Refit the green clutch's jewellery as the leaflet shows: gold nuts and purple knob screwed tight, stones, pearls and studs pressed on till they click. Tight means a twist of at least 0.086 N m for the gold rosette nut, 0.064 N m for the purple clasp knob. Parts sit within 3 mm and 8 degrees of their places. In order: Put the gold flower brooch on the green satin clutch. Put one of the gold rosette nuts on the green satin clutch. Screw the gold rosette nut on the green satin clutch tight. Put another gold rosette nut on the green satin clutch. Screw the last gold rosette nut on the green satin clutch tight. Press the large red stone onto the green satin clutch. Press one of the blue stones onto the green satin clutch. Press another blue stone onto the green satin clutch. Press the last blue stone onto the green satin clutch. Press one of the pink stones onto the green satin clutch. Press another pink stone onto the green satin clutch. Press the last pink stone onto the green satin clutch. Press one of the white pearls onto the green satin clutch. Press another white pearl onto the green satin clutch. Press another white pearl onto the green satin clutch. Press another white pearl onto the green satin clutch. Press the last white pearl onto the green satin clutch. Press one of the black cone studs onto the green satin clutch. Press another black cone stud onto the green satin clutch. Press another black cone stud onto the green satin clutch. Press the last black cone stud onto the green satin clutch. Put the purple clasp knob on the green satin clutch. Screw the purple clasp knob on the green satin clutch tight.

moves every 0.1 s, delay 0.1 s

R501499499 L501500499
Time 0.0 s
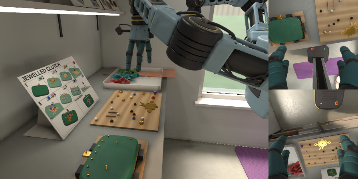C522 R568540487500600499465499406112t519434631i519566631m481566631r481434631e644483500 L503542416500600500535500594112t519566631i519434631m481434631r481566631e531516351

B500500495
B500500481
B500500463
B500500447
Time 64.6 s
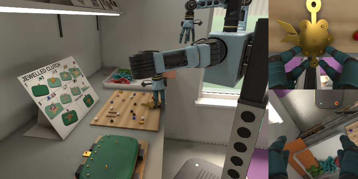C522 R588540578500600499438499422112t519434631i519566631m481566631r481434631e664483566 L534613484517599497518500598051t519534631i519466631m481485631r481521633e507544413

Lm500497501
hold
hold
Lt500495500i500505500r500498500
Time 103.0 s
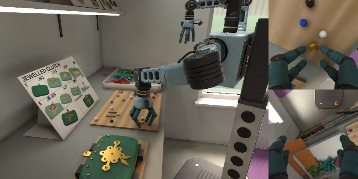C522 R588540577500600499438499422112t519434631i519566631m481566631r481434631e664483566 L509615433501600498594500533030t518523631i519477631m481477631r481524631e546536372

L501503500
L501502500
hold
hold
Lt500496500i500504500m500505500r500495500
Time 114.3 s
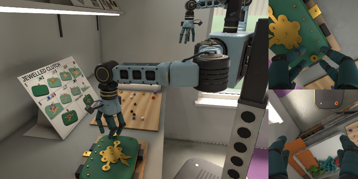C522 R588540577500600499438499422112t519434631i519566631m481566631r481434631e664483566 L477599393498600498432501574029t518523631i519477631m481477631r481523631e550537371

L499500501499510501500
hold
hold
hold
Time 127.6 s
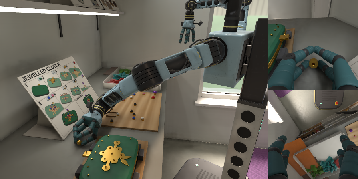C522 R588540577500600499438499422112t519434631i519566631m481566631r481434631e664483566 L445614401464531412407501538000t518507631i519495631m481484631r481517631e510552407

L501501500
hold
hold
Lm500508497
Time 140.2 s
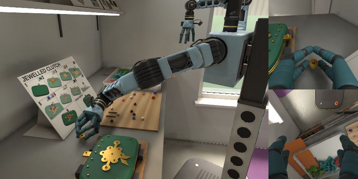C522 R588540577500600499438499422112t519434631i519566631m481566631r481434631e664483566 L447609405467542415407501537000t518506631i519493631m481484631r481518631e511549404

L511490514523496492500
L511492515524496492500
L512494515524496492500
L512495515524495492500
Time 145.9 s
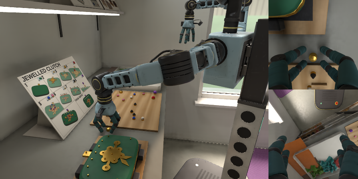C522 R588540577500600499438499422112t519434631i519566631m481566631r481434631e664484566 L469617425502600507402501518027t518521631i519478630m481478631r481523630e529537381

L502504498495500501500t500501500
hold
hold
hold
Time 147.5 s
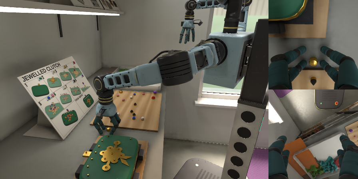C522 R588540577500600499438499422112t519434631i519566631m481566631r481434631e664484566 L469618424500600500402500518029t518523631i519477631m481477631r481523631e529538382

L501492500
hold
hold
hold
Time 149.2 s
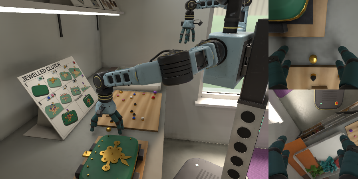C522 R588540577500600499438499422112t519434631i519566631m481566631r481434631e664484566 L469616424500600500402500518103t518560632i519440632m481440631r481560632e529537382

Lt500489500i500510500m500511500r500490500
Lt500489495i500511496m500511497r500489496
Lt500489489i500511491m500511491r500489491
Lt500484482i500514485m500514485r500486485
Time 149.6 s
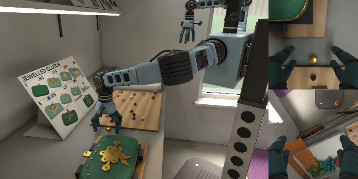C522 R588540577500600499438499422112t519434631i519566631m481566631r481434631e664484566 L469616424500600500402500518075t518545630i519454631m481454631r481546631e529537382

Lt500486485i500515484m500515484r500485484
Lt500489489i500512487m500512487r500488487
Lt500491494i500509490m500509490r500491490
Lt500492497i500508494m500508494r500492494
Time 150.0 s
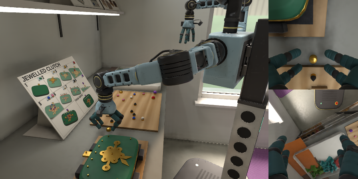C522 R588540577500600499438499422112t519434631i519566631m481566631r481434631e664484566 L469616424500600500402500518040t519527612i519471615m481470615r481529615e529537382

Lt500498499i500508497m500508497r500492497
Lt500497500i500503499m500502499r500497499
Lt500499499i500501499m500501499r500499499
Lt500496498i500504498m500504498r500496498
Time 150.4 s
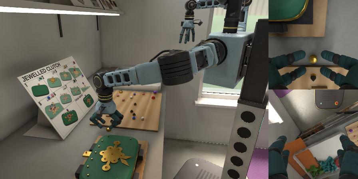C522 R588540577500600499438499422112t519434631i519566631m481566631r481434631e664484566 L469616424500600500402500518026t519521609i519479609m481478610r481521609e529537382

Lt500499500i500501500m500501500r500499500
Lt500497499i500504498m500505498r500496498
Lt500501501i500500501m500500501r500500501
L501500500t500501501m500500501
L501501500t500501501
L501502501
L501503501
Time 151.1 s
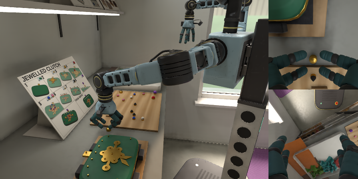C522 R588540577500600499438499422112t519434631i519566631m481566631r481434631e664484566 L469616424500600500402500518022t519519609i519481609m481481609r481519609e529537382

L501505500
L502507500
L502509500
L502510500
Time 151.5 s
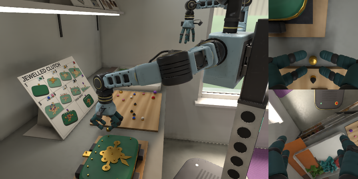C522 R588540577500600499438499422112t519434631i519566631m481566631r481434631e664484566 L469618424500600500402501518022t519519609i519481609m481481609r481519609e528538382

L501510500
L501508499
L501506500
hold
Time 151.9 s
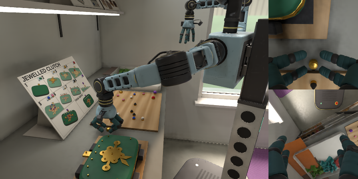C522 R588540577500600499438499422112t519434631i519566631m481566631r481434631e664484566 L469621424501600500402501518022t519519609i519481609m481481609r481519609e528538383

L501502500
L501500500
hold
hold
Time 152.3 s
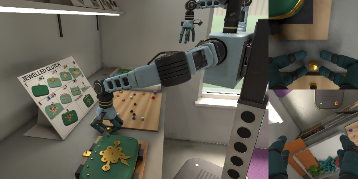C522 R588540577500600499438499422112t519434631i519566631m481566631r481434631e664484566 L469622424500600500402500518022t519519609i519481609m481481609r481519609e527538383

hold
L501500500
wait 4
Lt500495500i500505500m500505500r500495500
hold
Lt500495500i500505500m500505500r500495500
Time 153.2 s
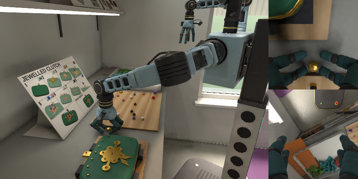C522 R588540577500600499438499422112t519434631i519566631m481566631r481434631e664484566 L469622424500600500402500518020t519518609i519481609m481481609r481519609e527538383

Lt500495500i500505500m500505500r500495500
Lt500495500i500505500m500500499r500500499
Lt500495500i500505500m500500499r500501499
Lt500495500i500505500
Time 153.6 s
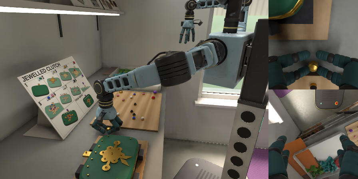C522 R588540577500600499438499422112t519434631i519566631m481566631r481434631e664484566 L469622424500600500402500518007t519511609i519488609m481485610r481515610e527538383

Lt500495500i500505500
Lt500496500i500505500
Lt500500499i500501499m500502499r500498499
Lt500499498i500503497m500505498r500496498
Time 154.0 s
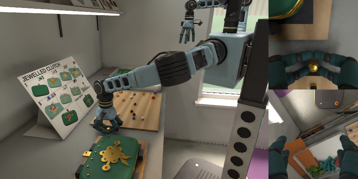C522 R588540577500600499438499422112t519434631i519566631m481566631r481434631e664484566 L469622424500600500402500518000t519506609i519493609m481486609r481515608e527538383

hold
Lt500497498i500503497r500495498
Li500503498m500504498
hold
Lt500498499
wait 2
L501498500
L501497500
L501496500
L501495500
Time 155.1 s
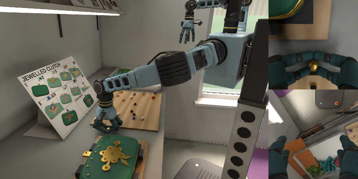C522 R588540577500600499438499422112t519434631i519566631m481566631r481434631e664484566 L469622424500600500402500518000t519506609i519493608m481487609r481514608e527538383

hold
hold
hold
hold
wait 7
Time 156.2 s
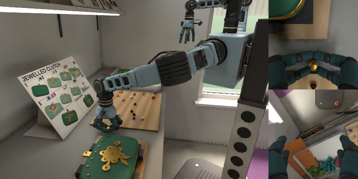C522 R588540577500600499438499422112t519434631i519566631m481566631r481434631e664484566 L469621424500600500402500518000t519506609i519493608m481487609r481514608e528538383

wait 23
L501498500
L501496500
L501494500
L502492500
L502490499500496500500
L503488498500492500500
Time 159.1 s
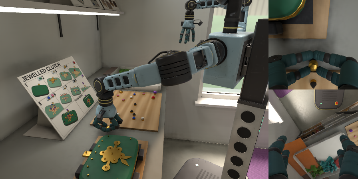C522 R588540577500600499438499422112t519434631i519566631m481566631r481434631e664484566 L469620424500600500402500518000t519506609i519493608m481487609r481514608e528538382

L504486497500485500500
L505484496500480500500
L506483495500477500500
L507484493500476500500
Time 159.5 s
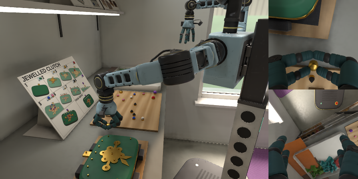C522 R588540577500600499438499422112t519434631i519566631m481566631r481434631e664484566 L470616423500600500400500505000t519506609i519493608m481487609r481514608e530537381

L508485492500475500500
L508486492500475500500r500497498
L508486490500475499500
L508488490500475499500
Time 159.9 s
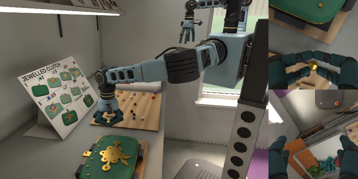C522 R588540577500600499438499422112t519434631i519566631m481566631r481434631e664484566 L472611421500600500403500477000t519506609i519493608m481487609r481514608e533535379

L508489489500475499500
L509490489500475500500e512498493
L509490489500475500500
L509491490500476500500
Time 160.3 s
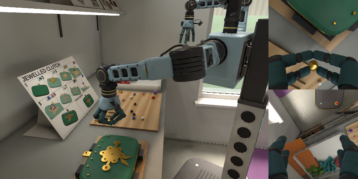C522 R588540577500600499438499422112t519434631i519566631m481566631r481434631e664484566 L474607417501600500413501451000t519506609i519493608m481487609r481514608e537533377

L509492489500476500500
L509493489500475500500
L509493488500475500500
L509493488500475500500
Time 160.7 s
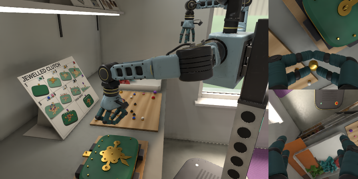C522 R588540577500600499438499422112t519434631i519566631m481566631r481434631e664484566 L477605414500600500430500429000t519506609i519493608m481487609r481514608e541532375

L508493488500475499500
L508494488500475499500
L508494488500475500500e510499496
L508495488500476500500
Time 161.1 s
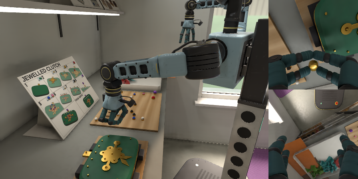C522 R588540577500600499438499422112t519434631i519566631m481566631r481434631e664484566 L479603410501600500452501412000t519506609i519493608m481487609r481514608e544530373

L508495488500476500500
L507496488500476500500
L507496488500475500500
L506496488500475500500
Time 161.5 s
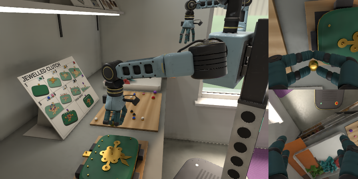C522 R588540577500600499438499422112t519434631i519566631m481566631r481434631e664484566 L481602406501600501478501402000t519506609i519493608m481487609r481514608e548529372

L506496488500475500500
L506497488500475500500
L506498488500475500500e509499498
L506498488500475500500e508500498
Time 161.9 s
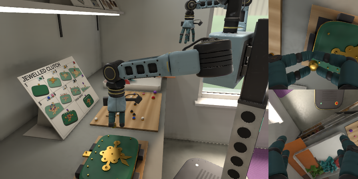C522 R588540577500600499438499422112t519434631i519566631m481566631r481434631e664484566 L483601402500600501506501400000t519506609i519493608m481487609r481514608e551528371

L506499488500475500500e508500498
L505499487500475500500e508498498
L505500487500476500500e507498498
L505500487500476500500
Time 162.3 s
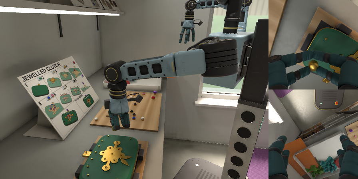C522 R588540577500600499438499422112t519434631i519566631m481566631r481434631e664484566 L484601398500600501534501406000t519506609i519493608m481487609r481514608e554528370

L505501487500475500500
L505502488500476500500
L504504489499479500500
L503505490499484500500
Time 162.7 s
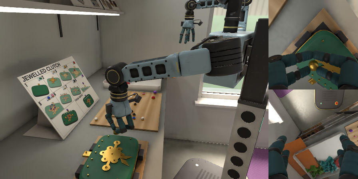C522 R588540577500600499438499422112t519434631i519566631m481566631r481434631e664483566 L486601394500600501559501419000t519506609i519493608m481487609r481514608e556527370

L503506492500490500500
L503506495500495500500
L502505497
L502504499
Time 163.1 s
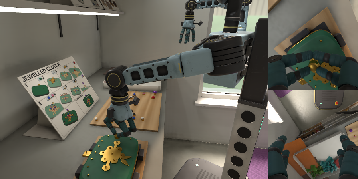C522 R588540577500600499438499422112t519434631i519566631m481566631r481434631e664483566 L486603391500600501570500428000t519506609i519493608m481487609r481514608e557526370

hold
hold
hold
hold
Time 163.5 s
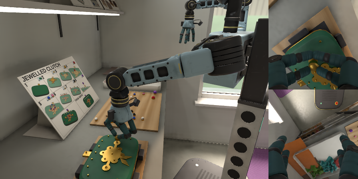C522 R588540577500600499438499422112t519434631i519566631m481566631r481434631e664483566 L487604390500600501570500429000t519506609i519493608m481487609r481514608e557526370

L500500499
hold
L499501499
hold
L500501500
L501500500
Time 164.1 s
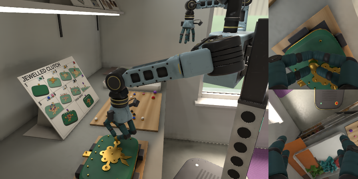C522 R588540577500600499438499422112t519434631i519566631m481566631r481434631e664483566 L486605390500600501570500429000t519506609i519493608m481487609r481514608e556526370

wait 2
L501500499
L500500499
L500501499
L500501499
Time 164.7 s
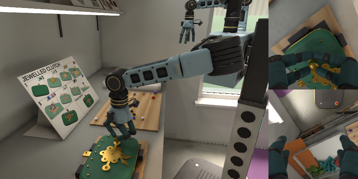C522 R588540577500600499438499422112t519434631i519566631m481566631r481434631e664483566 L486605390500600501570500429000t519506609i519493608m481487609r481514608e556526370

L501502500
L501502500
L501502500
L501502500
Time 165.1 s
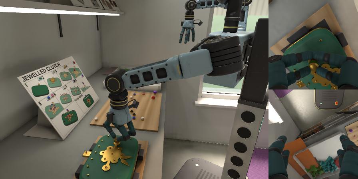C522 R588540577500600499438499422112t519434631i519566631m481566631r481434631e664483566 L486606390500600501570500429000t519506609i519493608m481487609r481514608e556526370

hold
hold
hold
hold
L501500500
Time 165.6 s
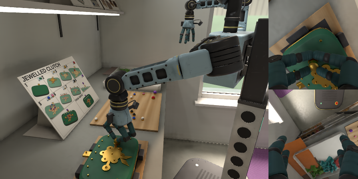C522 R588540577500600499438499422112t519434631i519566631m481566631r481434631e664483566 L486607390500600501570500429000t519506609i519493608m481487609r481514608e556527370

L501501501
hold
hold
L502500500r500497499
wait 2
L502500500500505500500
